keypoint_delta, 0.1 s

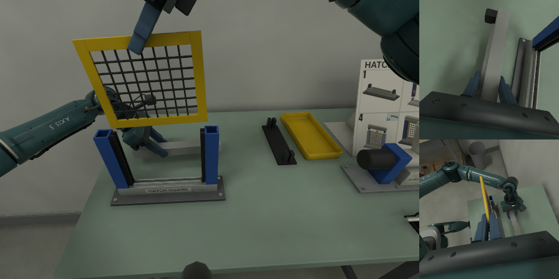R -113 91 343, -57 82 -3, -5 0 100, 5. L -139 416 455, 58 81 8, 12 1 -99, 38. Base. Camera 477, 0 64 77, 100 0 0

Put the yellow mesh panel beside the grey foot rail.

R499501499500500506500500497 L499499500501500509503500490 B500500500
